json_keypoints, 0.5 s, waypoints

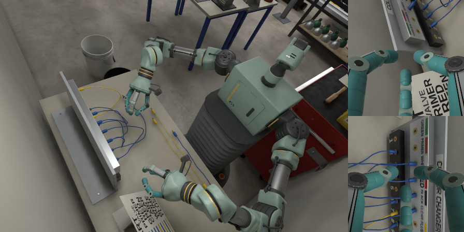R 545 -216 293, 59 47 -66, 80 -45 40, 26, tips 0 -21 147, 18 11 146, -18 11 146. L 629 54 331, 34 -76 -55, -88 -6 -47, 26, tips 0 21 146, 19 -10 146, -18 -11 147. Base. Camera 786 192 1018, -44 -35 -83, -81 55 20
{"right": {"points": [473.6, -271.9, 372.0, 526.0, -205.2, 284.1, 563.1, -225.9, 302.7], "thumb": [0.0, -21.3, 146.6], "index": [18.2, 10.8, 146.4], "middle": [-18.4, 10.6, 146.3]}, "left": {"points": [588.0, 145.3, 396.9, 608.9, 52.6, 320.0, 649.7, 55.4, 341.7], "thumb": [0.0, 21.2, 146.3], "index": [18.6, -10.5, 146.2], "middle": [-18.0, -10.6, 146.5]}, "base": [0.0, 0.0, 0.000]}

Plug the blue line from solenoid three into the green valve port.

{"right": {"points": [473.5, -271.8, 372.1, 526.0, -205.1, 284.1, 563.2, -225.9, 302.8], "thumb": [0.0, -20.9, 146.8], "index": [17.9, 10.4, 146.4], "middle": [-18.5, 10.4, 146.6]}, "left": {"points": [587.7, 145.9, 397.1, 608.2, 53.2, 320.1, 649.8, 56.0, 342.1], "thumb": [0.0, 21.4, 146.5], "index": [18.6, -10.5, 146.5], "middle": [-18.9, -11.0, 146.2]}, "base": [-0.1, -45.0, 0.000]}
